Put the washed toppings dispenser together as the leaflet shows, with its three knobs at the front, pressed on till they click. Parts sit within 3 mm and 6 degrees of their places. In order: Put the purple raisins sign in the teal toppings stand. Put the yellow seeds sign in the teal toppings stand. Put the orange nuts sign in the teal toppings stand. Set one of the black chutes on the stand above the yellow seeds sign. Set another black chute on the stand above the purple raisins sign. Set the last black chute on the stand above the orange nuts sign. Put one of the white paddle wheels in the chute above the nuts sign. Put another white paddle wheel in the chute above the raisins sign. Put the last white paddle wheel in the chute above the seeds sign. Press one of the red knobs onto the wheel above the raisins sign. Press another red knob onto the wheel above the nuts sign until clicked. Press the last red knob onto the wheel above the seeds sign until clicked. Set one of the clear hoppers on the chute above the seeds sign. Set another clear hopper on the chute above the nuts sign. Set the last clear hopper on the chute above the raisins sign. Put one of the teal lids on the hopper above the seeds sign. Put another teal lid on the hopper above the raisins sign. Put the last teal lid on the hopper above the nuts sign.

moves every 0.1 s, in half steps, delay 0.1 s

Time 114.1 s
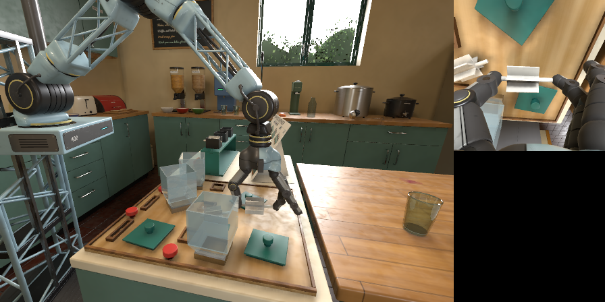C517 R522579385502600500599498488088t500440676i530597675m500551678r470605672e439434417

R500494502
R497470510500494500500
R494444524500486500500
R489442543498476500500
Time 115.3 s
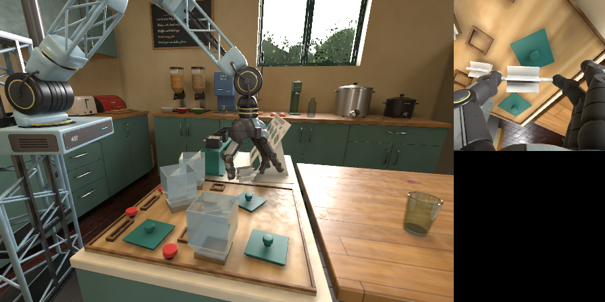C517 R516563412503600500591497541088t500440676i530594677m500551678r470606672e428419425

R485478567498462502500
R483478565498462502500
R485478565498462502500
R485478567498460502500
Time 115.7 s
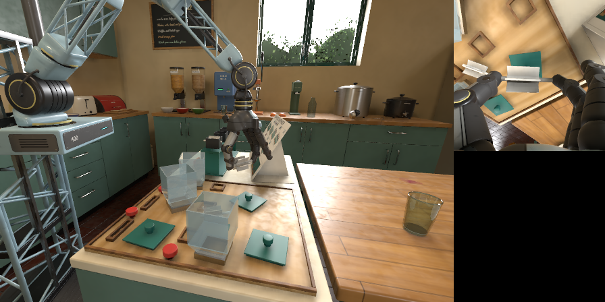C517 R513558425502600499576499565088t500440676i530594677m500551678r470606672e424414429

R485478569498460502500
R485478567498462502500
R483478567500462502500
R483478565500462502500
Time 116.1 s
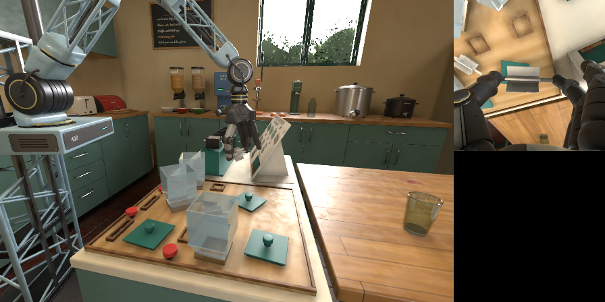C517 R510554438501600498556501583088t500440676i530594677m500551678r470606672e421411433

R485478565498460502500
R485478567498460502500
R485480567500462502500
R485478565500462502500
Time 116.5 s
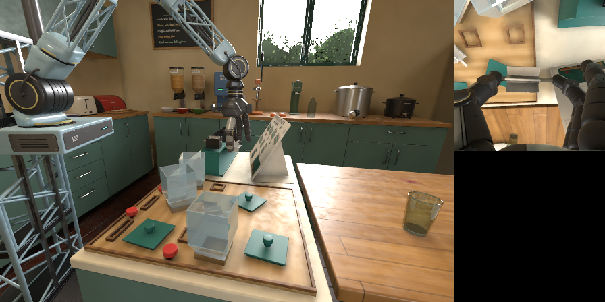C517 R506550452501600497530502595088t500440676i530594677m500551678r470606672e418408436

R485478565500462502500
R485478569500460502500
R483478567500460504500
R485478565502462504500
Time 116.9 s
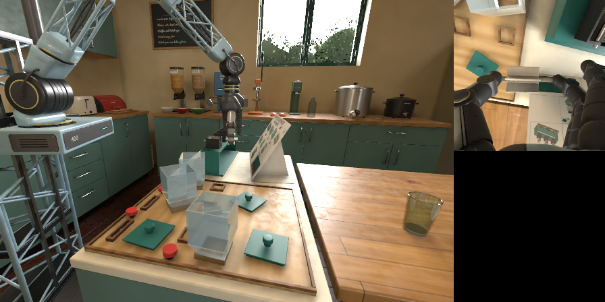C517 R503545465501600497503503600088t500440676i530594677m500551678r470606672e416406438

R485478567502462502500
R485478565502462502500
R483478567502460502500
R485478567502460502500
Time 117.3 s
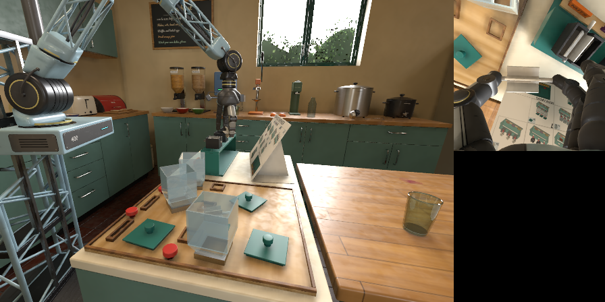C517 R500541479499600498476502597088t500440676i530594677m500551678r470606672e414405440

R485478565502462500500
R485478565502462500500
R485478565504462502500
R485478565504460502500
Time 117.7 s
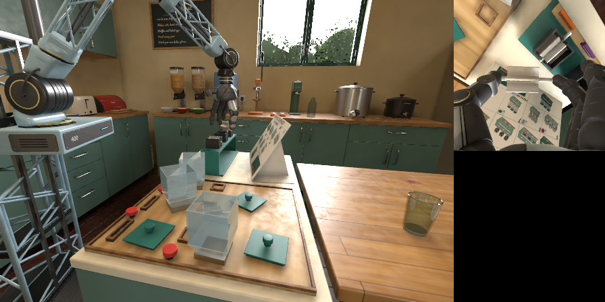C517 R497537492499600499450500587088t500440676i530594677m500551678r470606672e414405443

R485478567502460500500
R483480567502462500500
R483480567502462500500
R485480565502462502500
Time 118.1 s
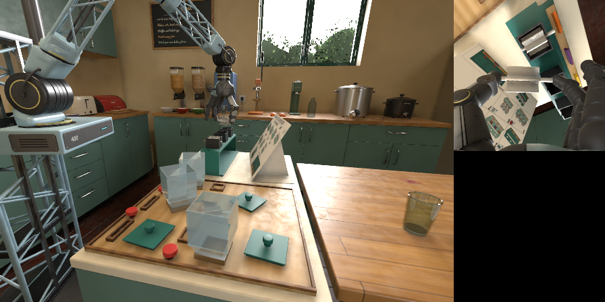C517 R494532505499600500428499570088t500440676i530594677m500551678r470606672e414406445

R485478565502460500500
R485478567502460500500
R483478567502462500500
R483488567502462500500
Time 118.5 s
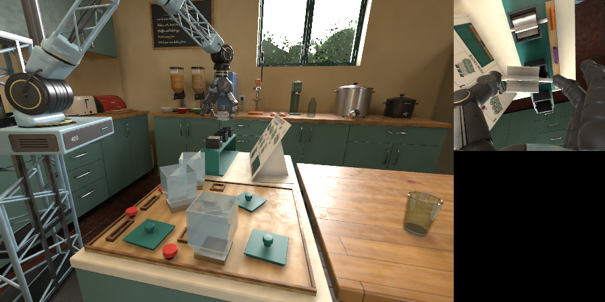C517 R491528519498600501412498547088t500440676i530594677m500551678r470606672e416407448

R486508561502464500500
R489546547500472500500
R494580530500482500500
R497590514
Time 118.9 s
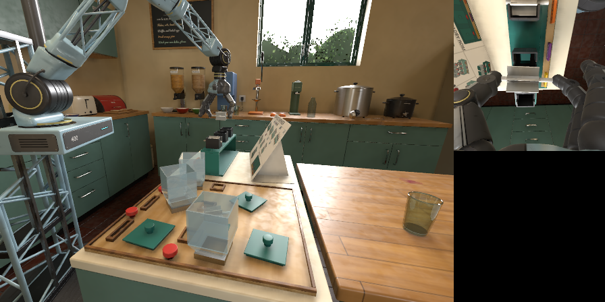C517 R488533530498600501403498526088t500440676i530594677m500551678r470606672e419411452

R500574504
R498542500
hold
R500500498
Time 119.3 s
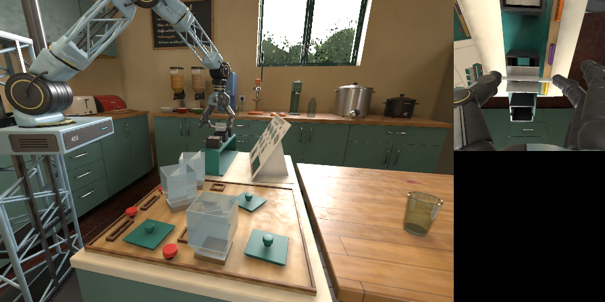C517 R488546531497600501403497524088t500440676i530594677m500551678r470606672e425417455

R500498498
R500500500500498500500
hold
hold
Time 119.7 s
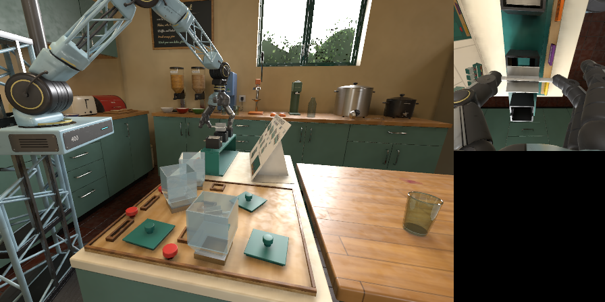C517 R488546531497600501403497523088t500440676i530594677m500551678r470606672e425417455

R502500496
R504502496502498498500
R502506496
R500510498
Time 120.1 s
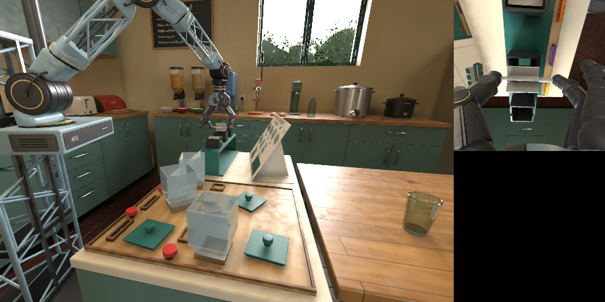C517 R489546530498600502403498523088t500440676i530594677m500551678r470606672e425417454

R498516500
R500520500
R500520500
R500518500
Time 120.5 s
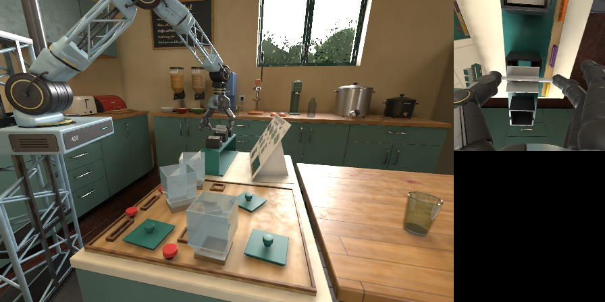C517 R488549530498600502403498523088t500440676i530594677m500551678r470606672e426418454

R500518500
R500518500
R500518498
R500518498
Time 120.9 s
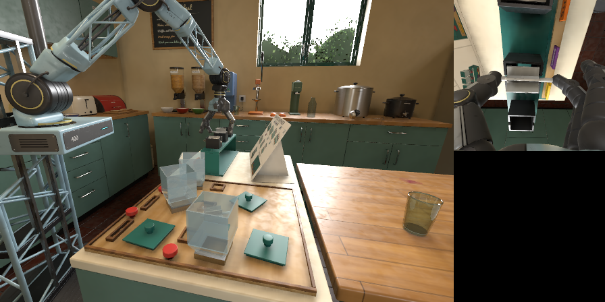C517 R488553530498600502403498523088t500440676i530594677m500551678r470606672e428419455

R500518498
R500516500
R500512500
R500508500
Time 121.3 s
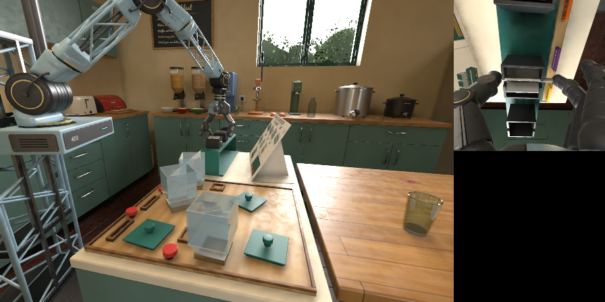C517 R488557530498600502403498523088t500440676i530594677m500551678r470606672e429421456

hold
R500502500
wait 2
Rt500505500m500493500r500501499
Rt500499500m500499500r500501500
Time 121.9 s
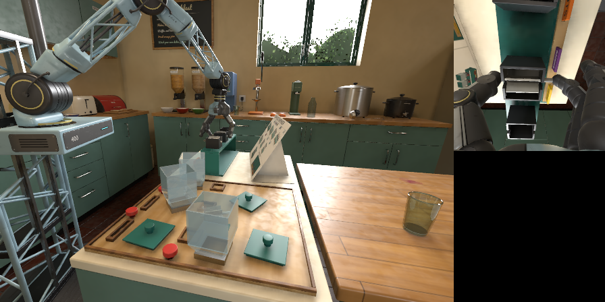C517 R488557530498600502403498523088t500440676i530594677m500551678r470606672e430421456

Rm500501500
Rr500501499
Rt500499500m500501500
Rt500499500
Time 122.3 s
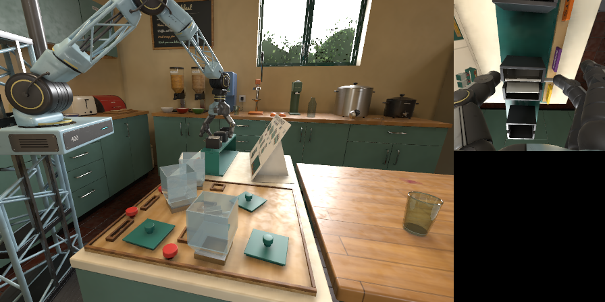C517 R488557530498600502403498523091t500438676i530594677m500553678r470605672e430421456

Rt500495500i500502499m500505500r500502499
Rt500493500i500516491m500510500r500510493
Rt500495500i500517491m500509500r500513490
Rt500498500i500516490m500505500r500511492
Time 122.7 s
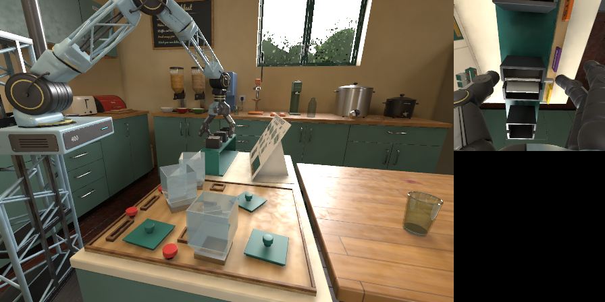C517 R488557530498600502403498523103t500434676i530603673m500560678r470611668e430421456

Rt500501500i500516489r500510492
Rt500502500i500513490r500507494
Ri500509492
Rr500504496
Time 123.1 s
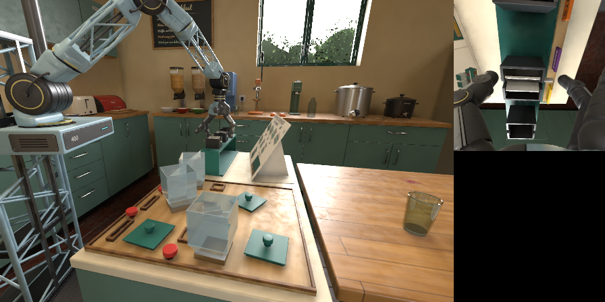C517 R488557530498600502403498523106t500433676i530622660m500562678r470621660e430421456

Ri500505496
R500496500t500499500i500503497m500503500
R500470500
R500440498i500505496r500505496
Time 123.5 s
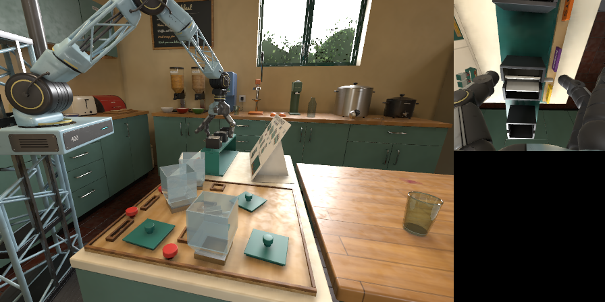C517 R488557530498600502403498523106t500434676i530620661m500563678r470621660e430421456

R498408494500502500500i500505496
R499398486500506500500r500503497
R500418466500518502500i500503497
R500452442498532502500
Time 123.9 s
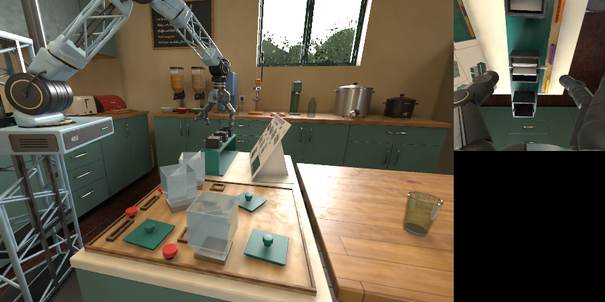C517 R488539529499600502403498525108t500434676i530624658m500565678r470625657e423414452

R501486426498538502500
R499502426500540502500
R499512424500540500500
R501514424500540500500
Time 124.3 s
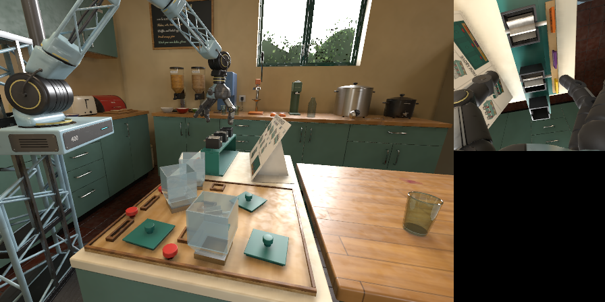C517 R488536515499600502413498550108t500433676i530625657m500565678r470625657e417408447

R501512424500540500500
R501512424500540502500
R501514424500540502500
R501512426500540500500
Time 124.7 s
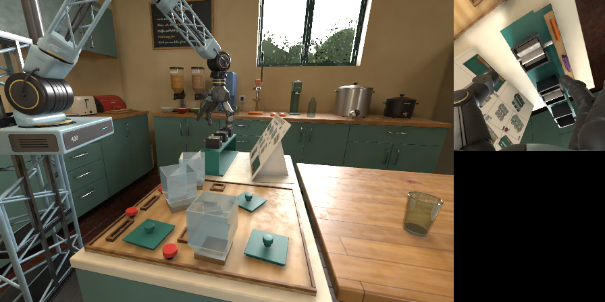C517 R489539499499600503431497572108t500433676i530625657m500565678r470625657e413404442

R499512426500540500500
R499512424500538500500
R501514424500538500500
R501512426498540500500
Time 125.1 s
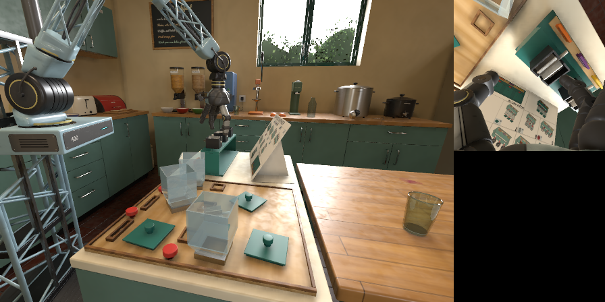C517 R489542484500600503454497588108t500433676i530625657m500565678r470625657e410402438

R499512426498540500500
R499512426500540500500
R499512424500538500500
R501512424500540500500
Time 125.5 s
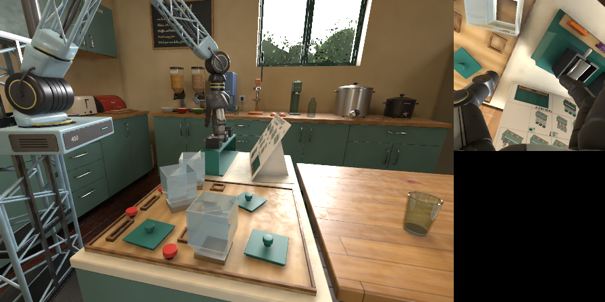C517 R489544469500600503480497598108t500433676i530625657m500565678r470625657e407400435

R501512426500540502500
R499514426500540502500
R501514424500538500500
R501512424498538500500
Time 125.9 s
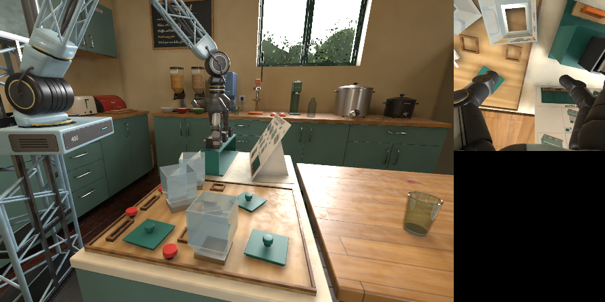C517 R489547454500600503509497600108t500433676i530625657m500565678r470625657e406400431

R499512426500540500500
R499512426500540500500
R499514424500540500500
R501512426500540500500
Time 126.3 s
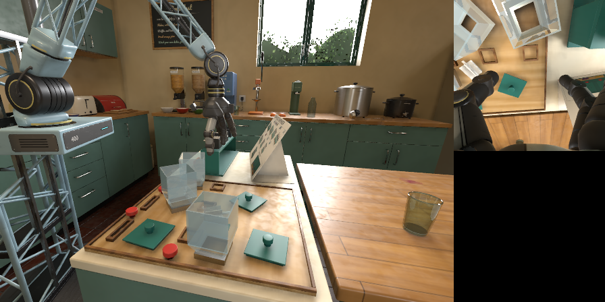C517 R489550439501600503536497593108t500433676i530625657m500565678r470625657e406400428

R501514426498540500500
R499512424498540500500
R499512426500538500500
R501512426500538500500e509506491
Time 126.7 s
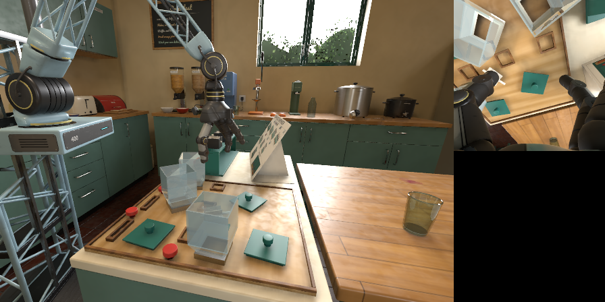C517 R490552424502600502561498579108t500433676i530625657m500565678r470625657e407401425

R501512424500540500500
R501514426500540500500
R499516424498540500500
R499520424498540500500
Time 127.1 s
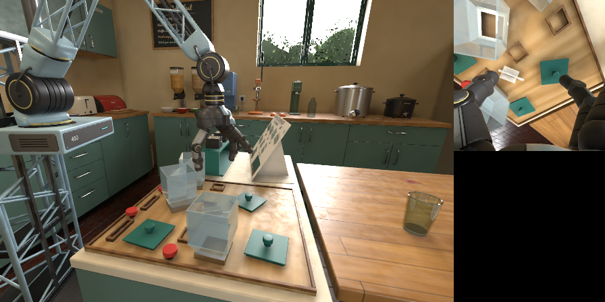C517 R490555409502600502580497559108t500433676i530625657m500565678r470625657e409403422

R499532428500538500500
R499546430500538500500
R500566438500532500500
R501578454498524498500
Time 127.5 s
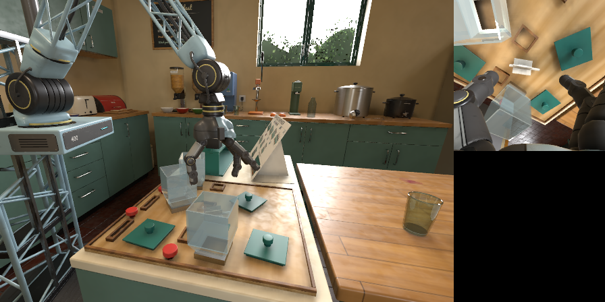C517 R490562394502600501594498535108t500433676i530625657m500565678r470625657e414407417

R500582472498514498500
R499572486
R500542498500502500500
R500516500
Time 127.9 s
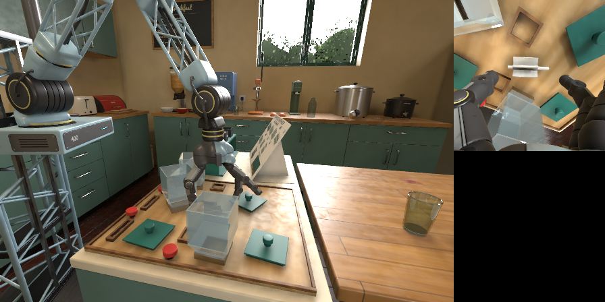C517 R490578389502600501596498527108t500433676i530625657m500565678r470625657e423415413

hold
hold
hold
R498514502
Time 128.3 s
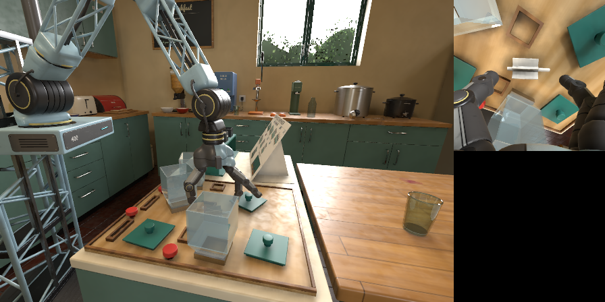C517 R490578389502600501596498526108t500433676i530625657m500565678r470625657e424417413

R498530502
R498540500
R500538498
R500532500
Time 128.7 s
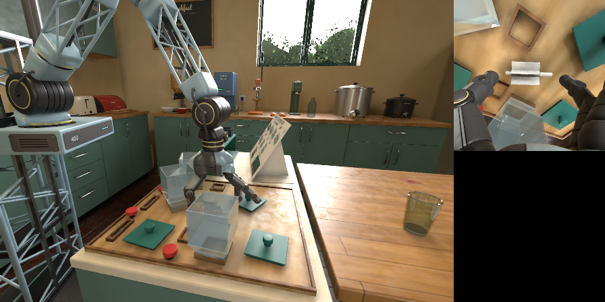C517 R490584389502600501596498526108t500433676i530625657m500565678r470625657e426419412

R500530500
R502518500
hold
R500500500
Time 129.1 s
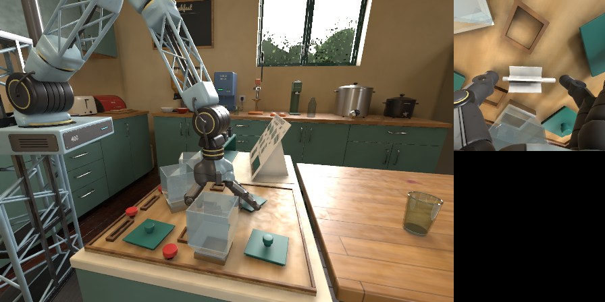C517 R490589389502600501596498526108t500433676i530625657m500565678r470625657e429423410

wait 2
Rt500503500m500497500
Rt500507500m500494500
Rt500510500m500490500
Rt500510500m500489500
Rm500489500
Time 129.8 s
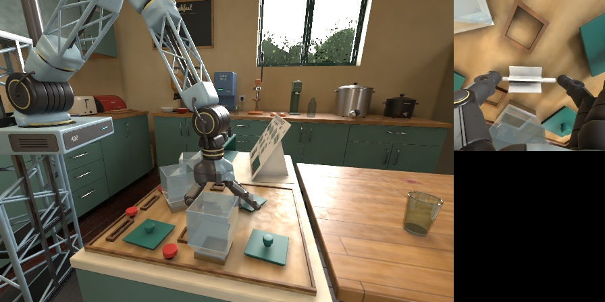C517 R490589389502600501596498526097t500439676i530625657m500559678r470625657e429423410

Rt500497500m500499500
Ri500498501m500496500r500498502
Rt500501500i500493506m500491500r500493506
Rt500504500i500493506m500488499r500493506
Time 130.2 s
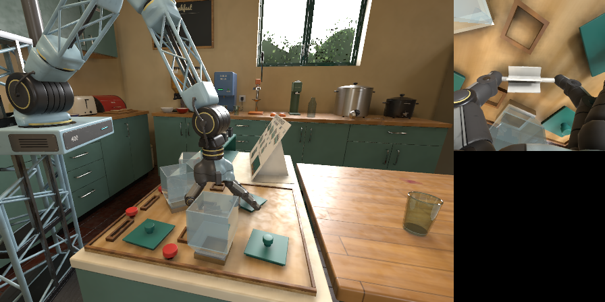C517 R490589389502600501596498526092t500440676i530624657m500555678r470625657e429423410

Rt500505500i500492506r500492506
Rt500510500i500492506m500487499r500492506
Rt500511500i500492506r500492506
R500488500i500492505r500492505
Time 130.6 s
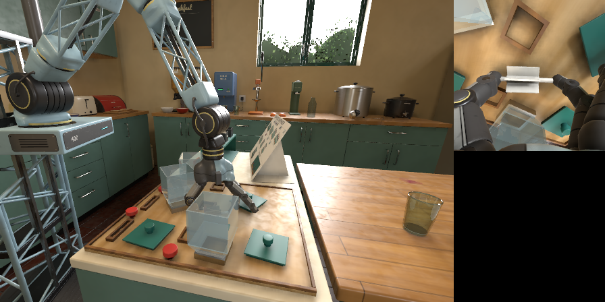C517 R490589389502600501596498526088t500439676i530615665m500551678r470615664e429423410

R500468500i500492505r500492505
R500452500i500492505m500487499r500492505
R500450500i500492505r500492505
R500464500t500509500i500492504r500492505
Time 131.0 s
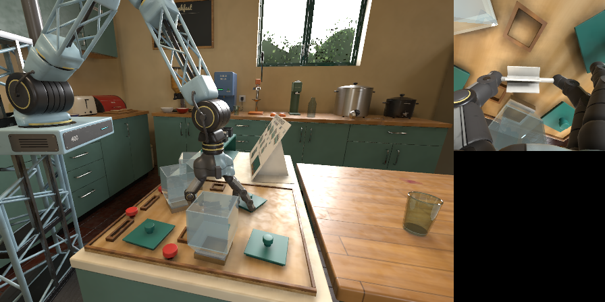C517 R490584389502600501596498526088t500440676i530605671m500552678r470606671e426420411

R500482500
Ri500496502r500497501
R500500500i500497501
hold
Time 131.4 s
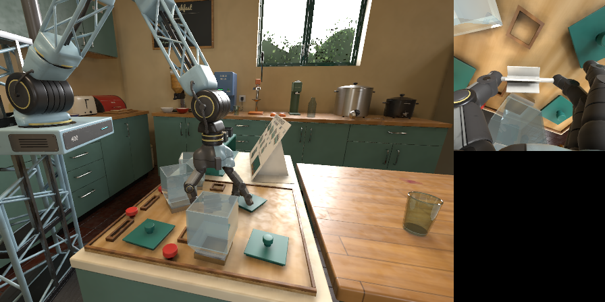C517 R490579389502600501596498526088t500440676i530597675m500552678r470598675e424417412

R500494500i500498501r500497501
R500468502500498500500
R500438506
R499408520500492500500
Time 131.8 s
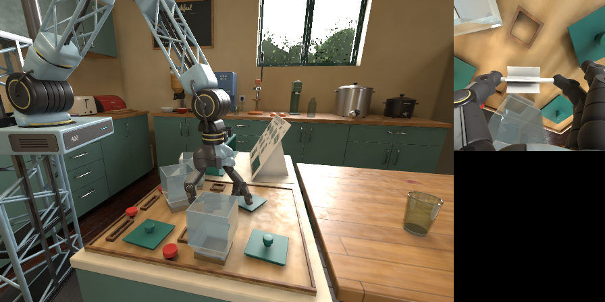C517 R490577389502600501596498527088t500440676i530595676m500552678r470595676e423416413

R500400534500486500500
R504404554500476500500
R505418573500470500500
R504440586500464502500
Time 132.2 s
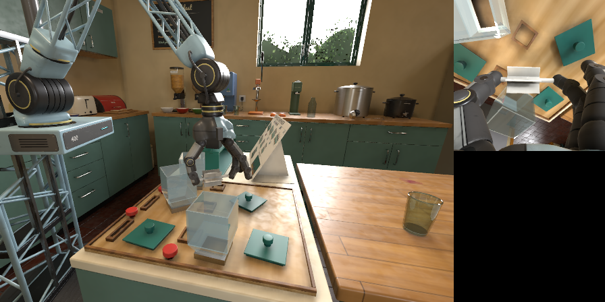C517 R490559395503600501593497536088t500440676i530595676m500552678r470595676e412405418

R504460590500462502500
R504476590500460502500
R504484590500460500500
R504488590500460500500
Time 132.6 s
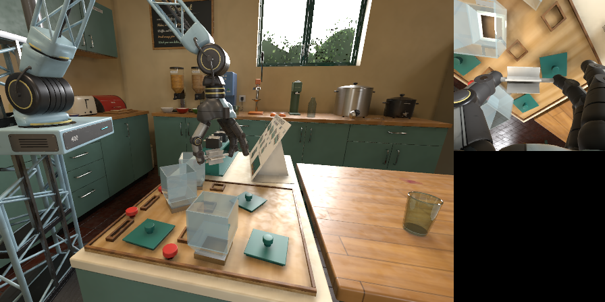C517 R491549413502600501581498559088t500440676i530595676m500552678r470595676e406400424

R504490590500462500500
R506490591502462502500
R506490591502462500500
R504490590500462500500
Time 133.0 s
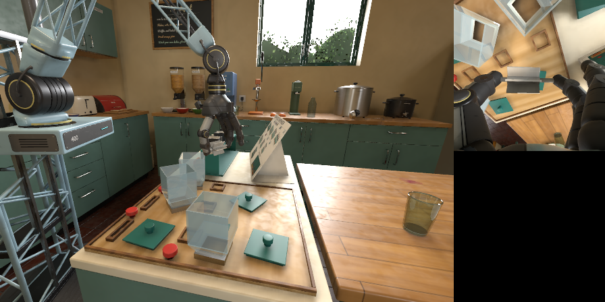C517 R492546434501600502559498581088t500440676i530595676m500552678r470595676e405399430

R502490592500462500500
R503488592500462500500
R506490591502460500500
R506490591502460500500
